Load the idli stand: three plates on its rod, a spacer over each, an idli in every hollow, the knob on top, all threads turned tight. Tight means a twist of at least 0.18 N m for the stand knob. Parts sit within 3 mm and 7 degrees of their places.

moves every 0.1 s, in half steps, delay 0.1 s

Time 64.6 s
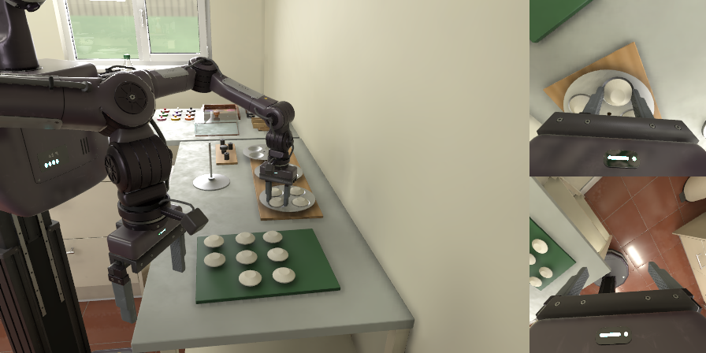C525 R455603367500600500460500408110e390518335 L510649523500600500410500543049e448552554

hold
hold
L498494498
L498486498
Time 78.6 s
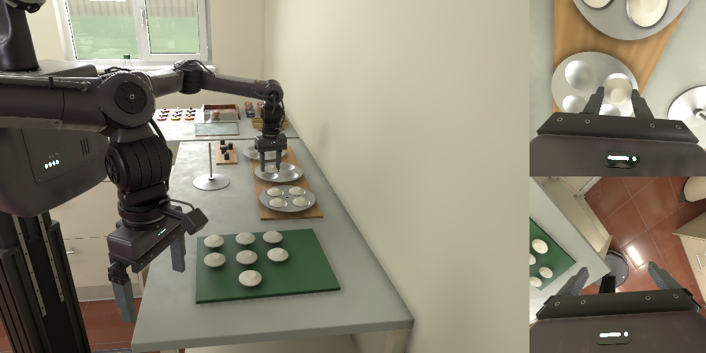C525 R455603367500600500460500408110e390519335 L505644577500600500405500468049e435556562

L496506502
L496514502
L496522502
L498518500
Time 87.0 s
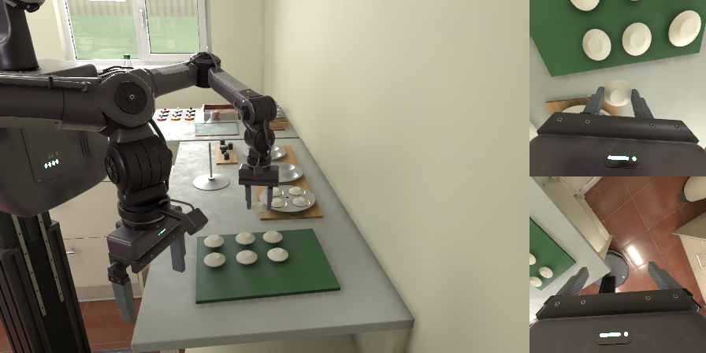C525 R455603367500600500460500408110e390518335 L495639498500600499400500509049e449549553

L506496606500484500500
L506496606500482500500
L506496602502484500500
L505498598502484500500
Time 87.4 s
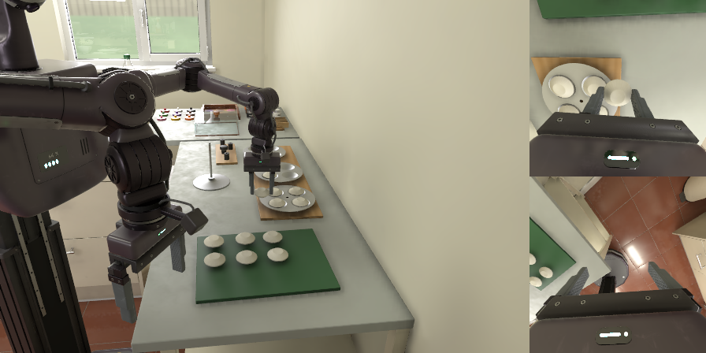C525 R455603367500600500460500408110e390518335 L497638522500600499400500497049e437555561

L506498600502484500500
L506496604502484500500e479500510
L506496606500484500500e485494508
L506496606500484500500e495496505
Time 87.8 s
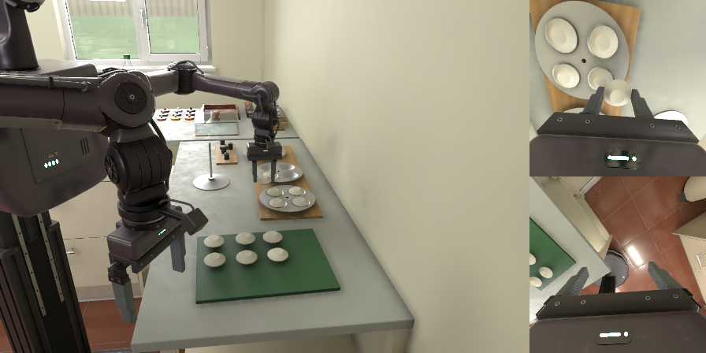C525 R456603367500600500460500408110e390518335 L499638545500600500401500484049e430557565

L506498606502482500500e502498500
L506496606502482498500
L508496606502484498500
L506496606502484500500
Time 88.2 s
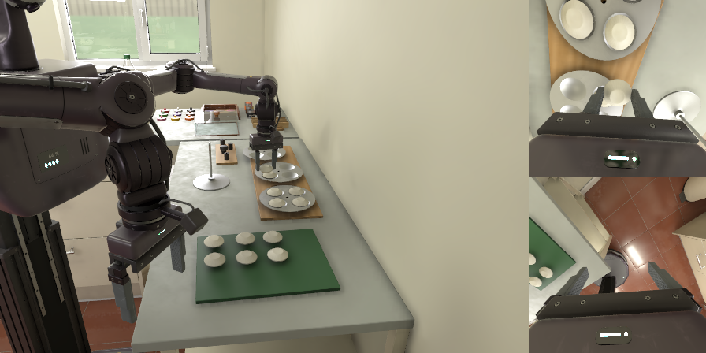C525 R456603367500600500460500408110e390518335 L501638568500600499404500472049e429556565

L506498600502484500500
L505502594502484500500
L504514570502490500500
L502526538502494500500
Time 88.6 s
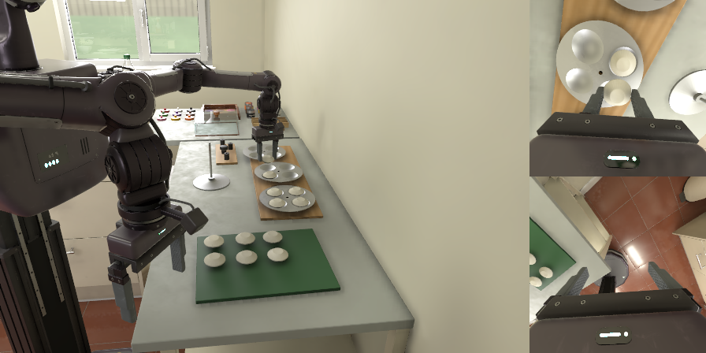C525 R455603367500600500460500408110e390518335 L502638591500600500408500460049e437555561

L500526514
L496516504
L496504498
hold
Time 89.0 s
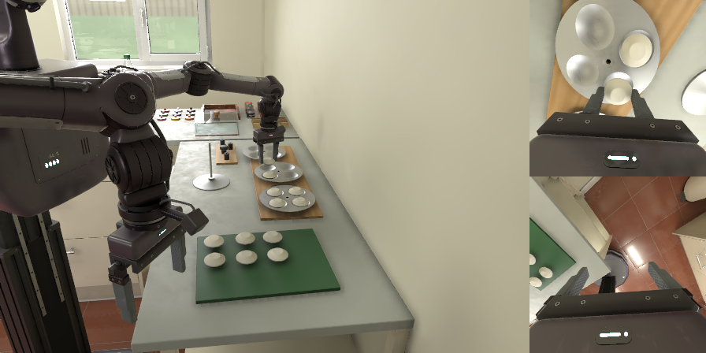C525 R456603367500600500460500408110e390518335 L503644597500600500409500458049e442556558

hold
hold
hold
hold
L495496495
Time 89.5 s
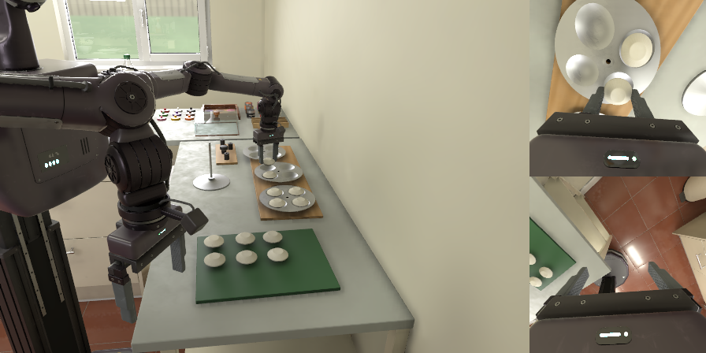C525 R456603367500600500460500408110e390518335 L503644596500600500409500458049e442556558

hold
hold
hold
L498502498
L498508498
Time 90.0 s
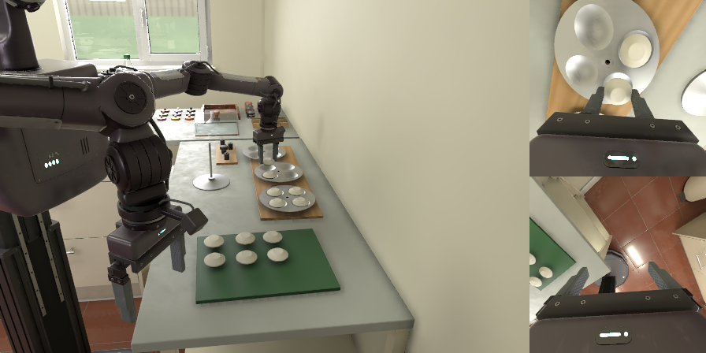C525 R455603367500600500460500408110e390518335 L503644596500600500409500458049e441556559

L496516498
L496522498
L496518498
L496510498500500498514
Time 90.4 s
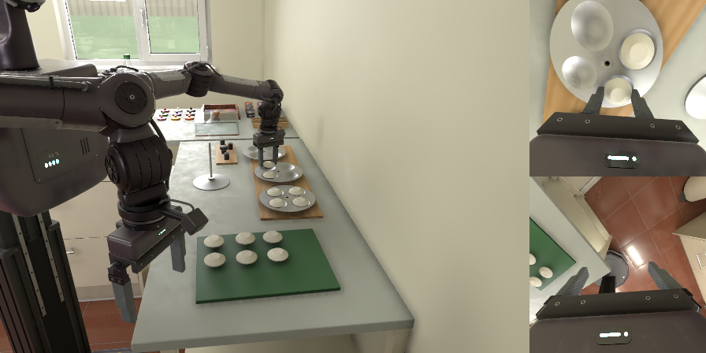C525 R455603367500600500460500408110e390518335 L503648596500600500409500458049e443557558

hold
L496498498500500500500
hold
L498498498
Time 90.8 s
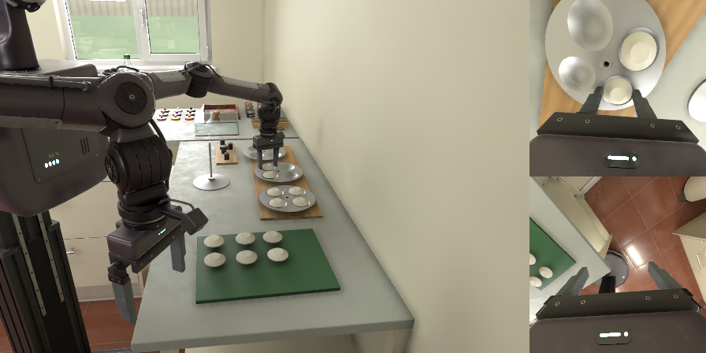C525 R455603367500600500460500408110e390518335 L503649596500600500409500458062e442557558

hold
hold
L496494498
L496488498
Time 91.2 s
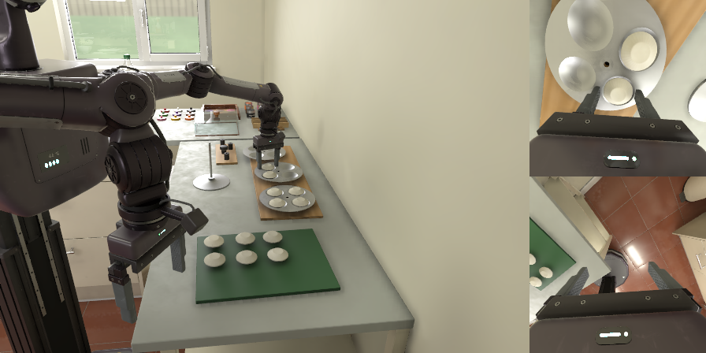C525 R456603367500600500460500408110e390518335 L503649596500600500409500458063e443557558

L498474496
L496462496
L496458498
L496460498
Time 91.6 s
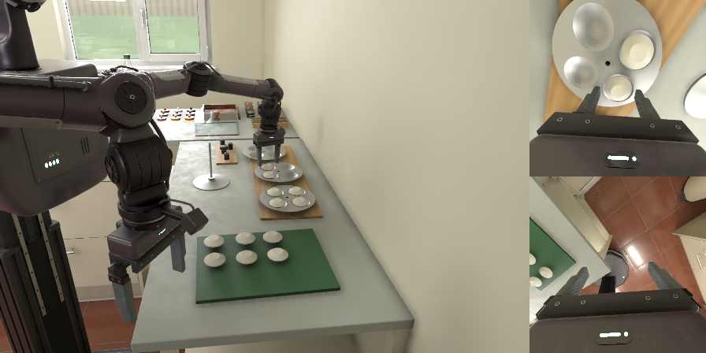C525 R456603367500600500460500408110e390518335 L503645596500600500409500458063e442556559

L496472498
L498484498
hold
hold
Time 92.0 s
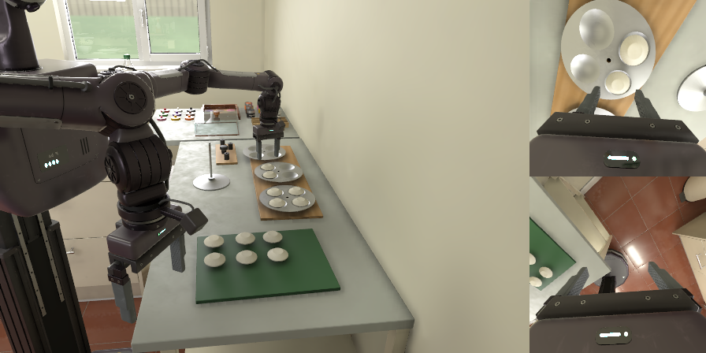C525 R455603367500600500460500408110e390518335 L503639596500600500409500458063e441555559

hold
hold
B496506498
B490516495
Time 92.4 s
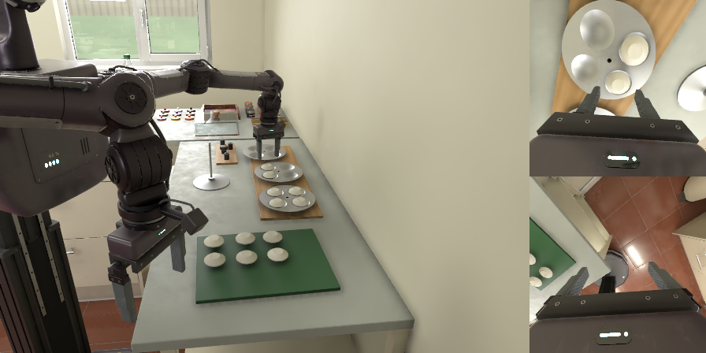C525 R455603367500600500460500408110e390518335 L503639596500600500409500458063e441555559

B482528492
B476538490
B471546489
B469550487
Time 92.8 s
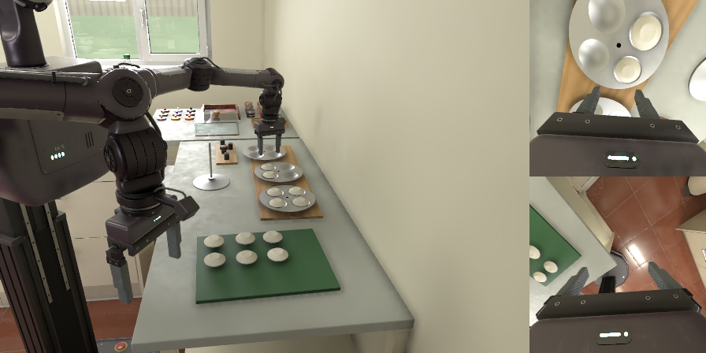C525 R451603379500600500458500409110e385518347 L504638608500600501408500460063e441555570

B468550486
B470548487
B473543488
B477537490
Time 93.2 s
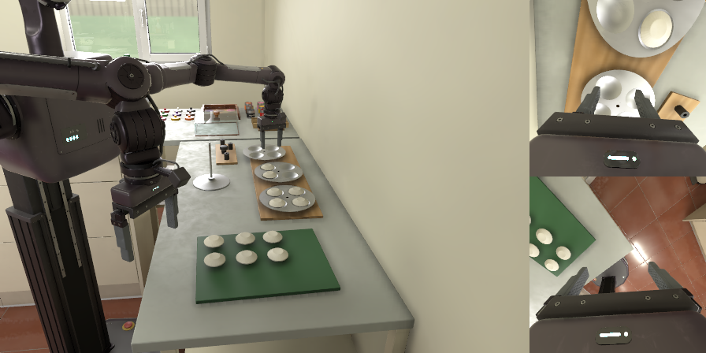C525 R444603403500600500454500411110e377518372 L507639628500600500407500464063e443555592

B483527492
B490516496
hold
hold
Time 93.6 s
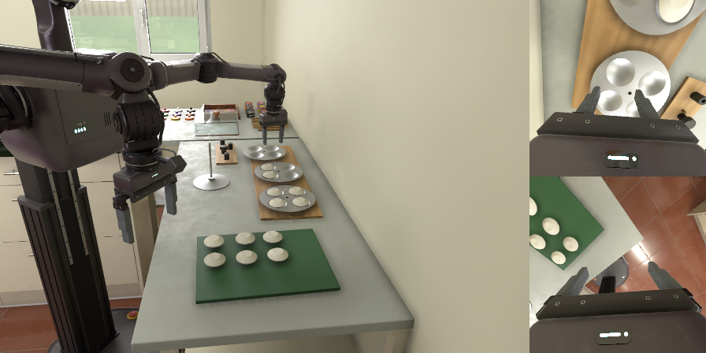C525 R442603413500600500452500412110e373519386 L509639638500600500406500466063e444555605

hold
hold
hold
hold
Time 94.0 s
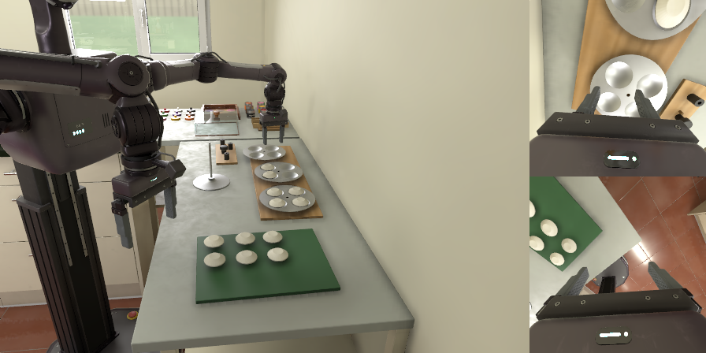C525 R442603411500600500452500412110e373518386 L509638636500600500406500466063e444555605

hold
hold
hold
hold
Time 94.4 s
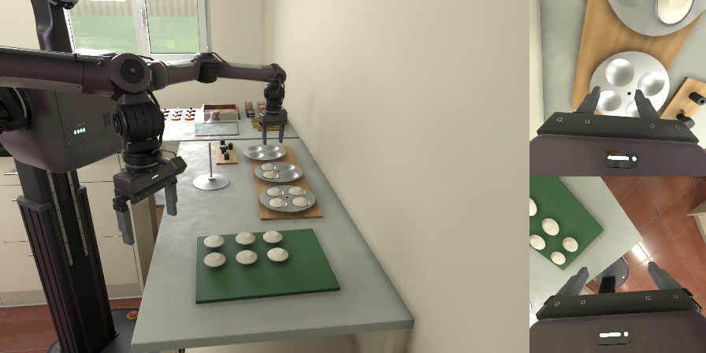C525 R442603412500600500452500412110e373518386 L509639637500600500406500466063e444555605

L495498495
L495498489500502500500
L493498473500504500500
L490498451500508500500
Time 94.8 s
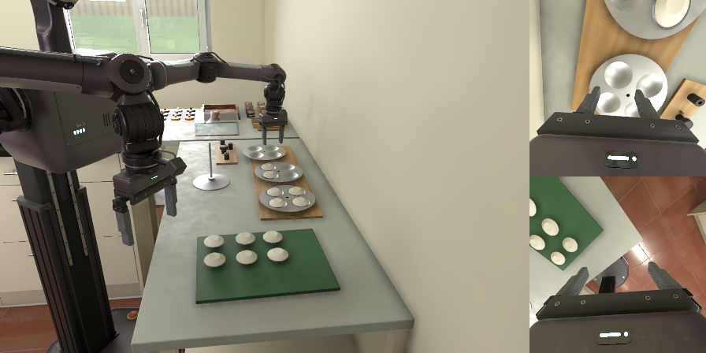C525 R442603412500600500452500412110e373518386 L509639635500600500406500467063e443555606

L487498425500512500500
L485498407500514500500
L484498397500514500500
L484498393500516500500
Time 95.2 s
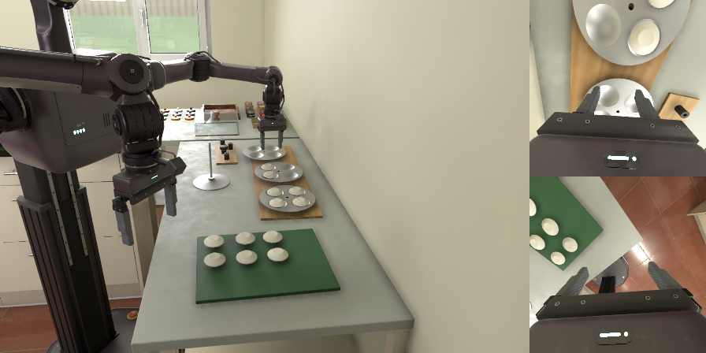C525 R442603412500600500452500412110e373518386 L506639618500600501403500475063e436555610

L485498391498516500500
L485500391498516500500
L485500393500518500500
L485498393500518500500
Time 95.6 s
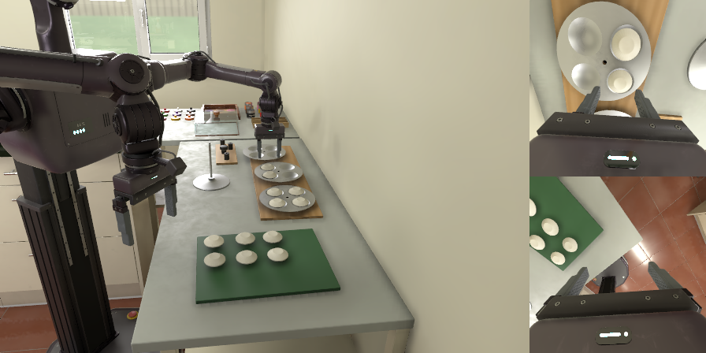C525 R442603412500600500452500412110e373518386 L504639594500600501401500488063e434555611

L483498391498516500500
L483500391498516500500
L485500393498516500500
L485500393500516500500
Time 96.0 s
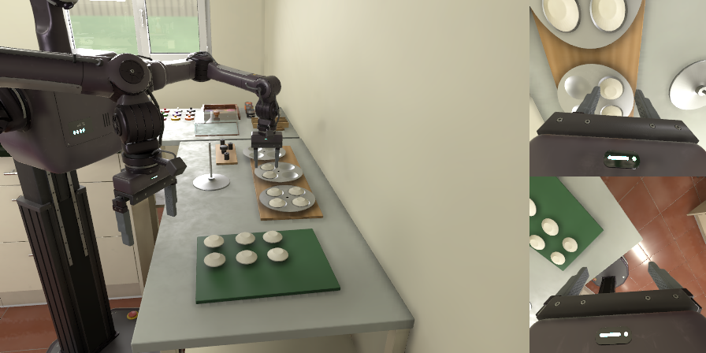C525 R442603412500600500452500412110e373518386 L501640571500600501400500500063e439555608

Re504500502 L485498393500516500500e550494462
L484498393500516500503e551490458
L485498393498516500500
L484500393498518500500
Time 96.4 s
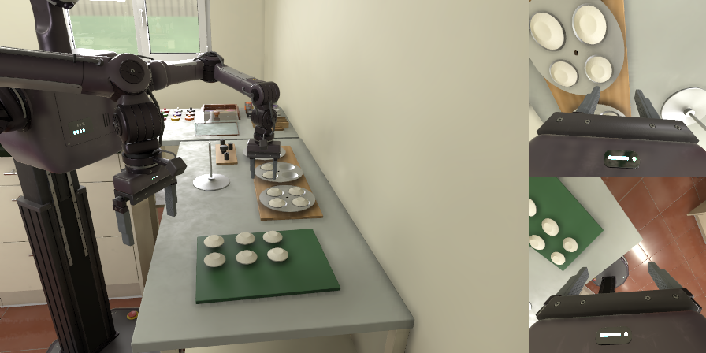C525 R442603412500600500452500412110e373518386 L498640547500600501401500512063e449554601

L483500391500518500500e557490435
L485500391500516500500e558478425
L485498393500516500500e555466415
L485498393500516500500e548472414
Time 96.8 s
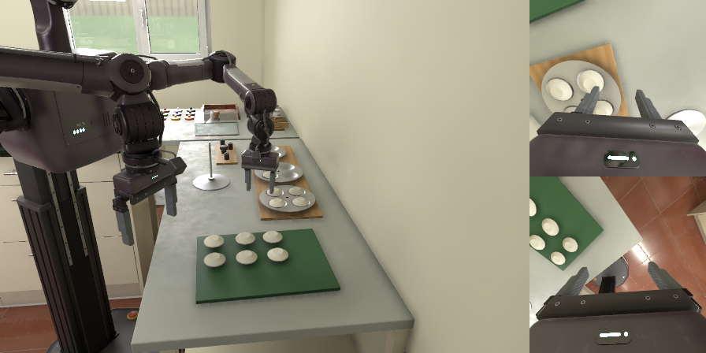C525 R442603412500600500452500412110e373518386 L495640523500600501403500525066e461551587

L485498393500516500500e543472404
L484500393498516500500e535478405
L486498395498516500500e529488400
L486498395500516500500
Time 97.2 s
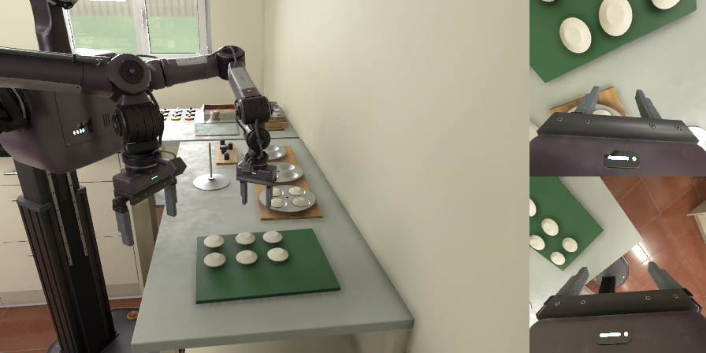C525 R442603412500600500452500412110e373518386 L492641500500600501407500537066e470545568

L484500393500516500500
L484500393500516500500
L485498393498518498500
L486500395498518498500
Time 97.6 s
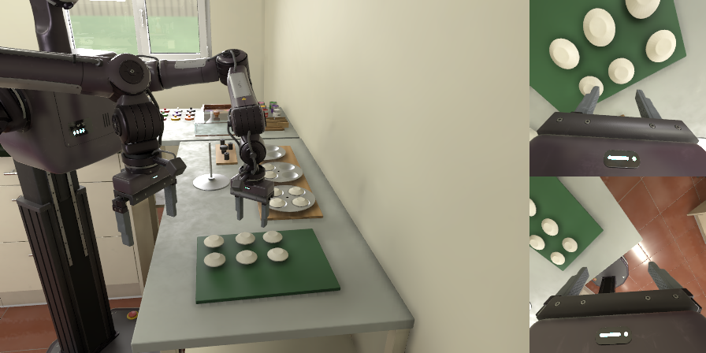C525 R442603412500600500452500412110e373518386 L490641476500600501412499548066e473545546

L484502397500516500500
L485504407500514500500e478506398
L490516435498510500500
L496526466498506498500
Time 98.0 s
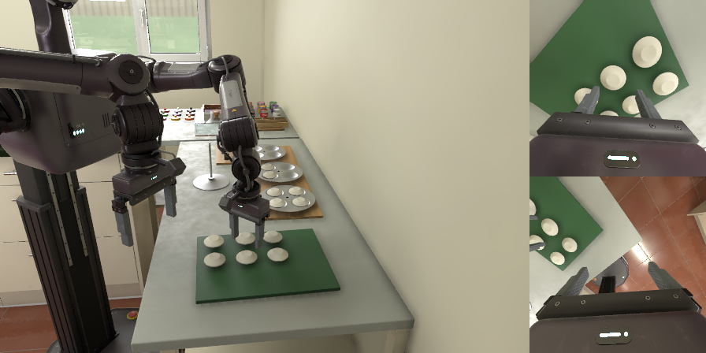C525 R441603412500600500452500412110e373518386 L487642455500600501419499558066e471547524

L499524490
L500514500
hold
hold
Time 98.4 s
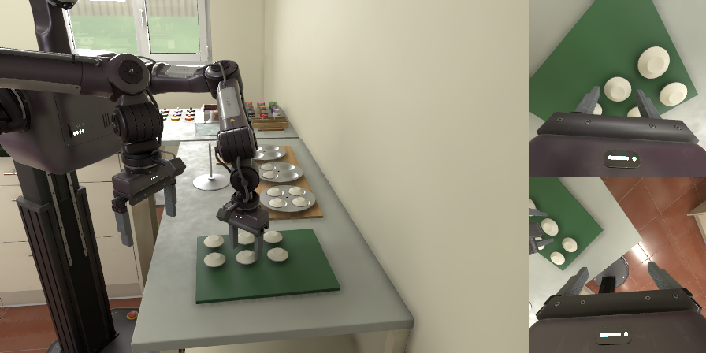C525 R442603412500600500452500412110e373518386 L487647452500600500420500560066e469550519

hold
L498498502
hold
L499498506
L499500508
hold
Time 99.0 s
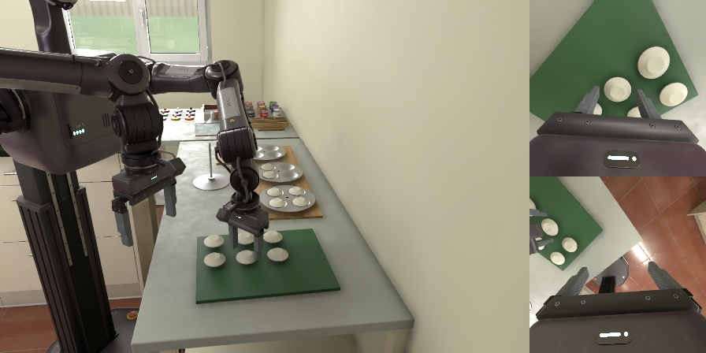C525 R441603412500600500452500412110e373518386 L487646452500600500420500559066e469550519

hold
hold
L500502504
L500506504
L500516504
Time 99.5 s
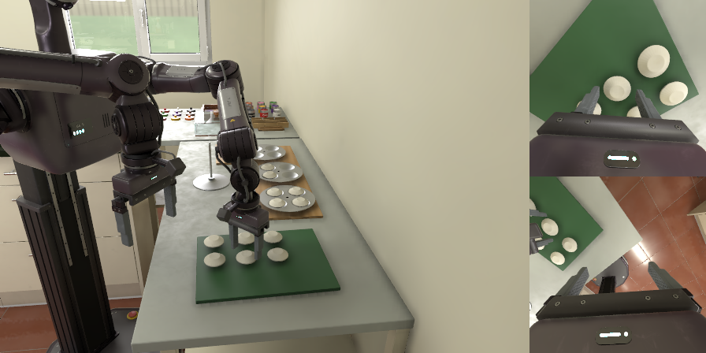C525 R441603412500600500452500412110e373518386 L487647452500600500420500559066e469550519

L498524504
L498520504
L498512502
hold
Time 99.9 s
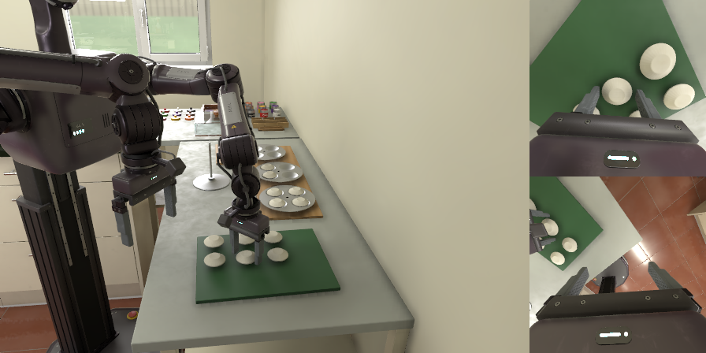C525 R442603412500600500452500412110e373518386 L487651453500600500420500559066e469552519

hold
L498498502500500500483
hold
hold
hold
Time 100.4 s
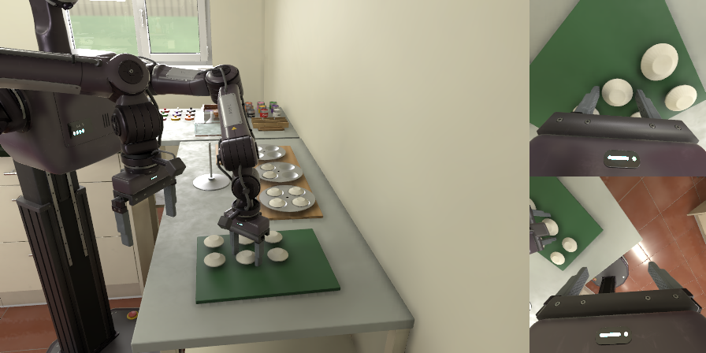C525 R441603412500600500452500412110e373518386 L487652453500600500420500559066e469553519

hold
hold
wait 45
L498494502
L498486502
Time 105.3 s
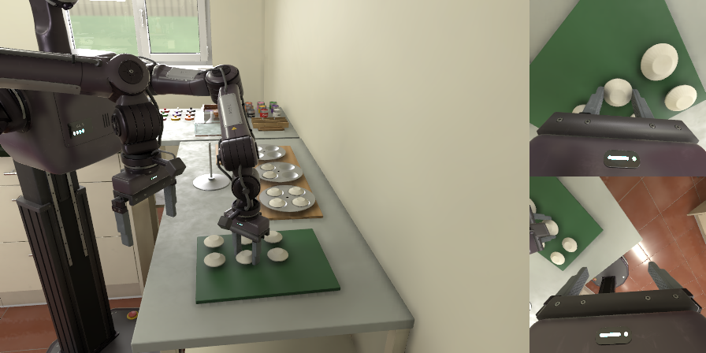C525 R441603412500600500452500412110e373518386 L487652453500600500420500559049e469553519

L498468504
L499452510
L506446532500498500500
L511452557
